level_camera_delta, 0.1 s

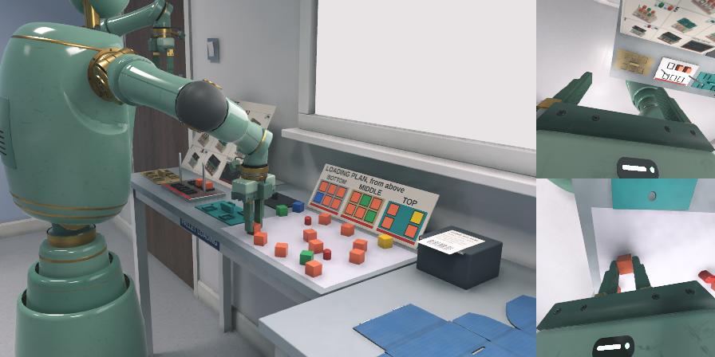R -34 417 1161, -1 100 1, 64 0 77, 24. L -369 82 1795, 0 100 0, 56 0 -83, 110. Base. Camera 441, 0 25 97, 100 0 0

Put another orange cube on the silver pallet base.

R500494501500500500492 L500500500 B500500500
